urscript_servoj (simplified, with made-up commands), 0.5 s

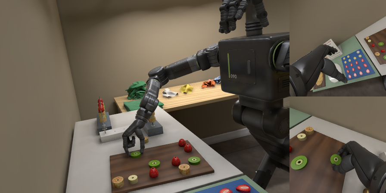R joints 71 42 -91 99 -143 51 -87, 543 -117 28, 6 37 -93, 98 -17 0, 22, tips 15 21 124, 15 72 125, 6 44 72, -10 40 64, -21 39 57. L joints 118 62 -56 104 91 -115 40, 362 328 483, 0 0 -100, -100 1 0, 96, tips 15 12 123, 21 -106 124, 4 -106 125, -13 -107 122, -28 -104 102. Torso joints 337. Base. Camera 785 761 480, -33 -91 -23, -92 37 -13
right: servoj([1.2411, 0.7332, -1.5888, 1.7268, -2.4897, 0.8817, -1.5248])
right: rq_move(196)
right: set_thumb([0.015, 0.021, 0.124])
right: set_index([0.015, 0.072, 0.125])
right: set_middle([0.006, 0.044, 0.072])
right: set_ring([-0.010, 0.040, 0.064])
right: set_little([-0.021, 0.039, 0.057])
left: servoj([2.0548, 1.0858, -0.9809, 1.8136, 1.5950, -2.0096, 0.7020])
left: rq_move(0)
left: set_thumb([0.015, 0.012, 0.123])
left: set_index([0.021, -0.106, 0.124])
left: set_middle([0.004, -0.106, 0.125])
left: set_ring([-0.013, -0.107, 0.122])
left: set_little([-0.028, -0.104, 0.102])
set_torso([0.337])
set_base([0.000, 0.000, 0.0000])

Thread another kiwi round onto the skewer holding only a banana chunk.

right: servoj([1.2779, 0.7615, -1.5755, 1.7742, -2.4485, 0.9226, -1.5347])
right: rq_move(237)
right: set_thumb([0.016, 0.032, 0.122])
right: set_index([0.016, 0.060, 0.123])
right: set_middle([0.006, 0.044, 0.067])
right: set_ring([-0.010, 0.040, 0.059])
right: set_little([-0.021, 0.040, 0.054])
set_base([0.000, 0.000, -0.0002])
